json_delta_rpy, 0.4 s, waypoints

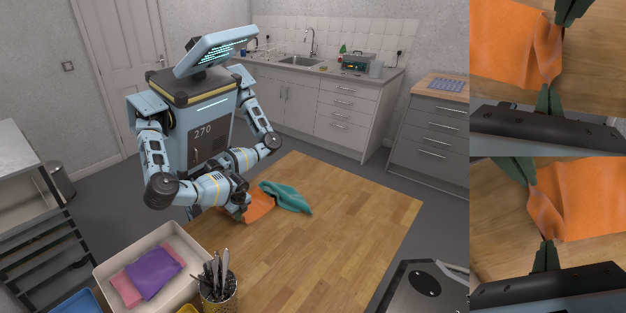R 349 -101 811, -10 7 -99, 10 99 5, 2. L 233 -93 806, 8 5 -100, -10 -99 -5, 2. Base. Camera 930 -661 1651, -61 58 -54, 71 70 -4

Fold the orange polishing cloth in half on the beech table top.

{"right": {"position": {"x": 1.5, "y": 17.3, "z": 17.9}, "grip": 0.00}, "left": {"position": {"x": 2.4, "y": 16.9, "z": 17.0}, "rotation": {"roll": -0.1, "pitch": 0.0, "yaw": 0.0}, "grip": 0.00}, "base": {"forward": 0.0, "left": 0.1, "turn_left": 0.0}}
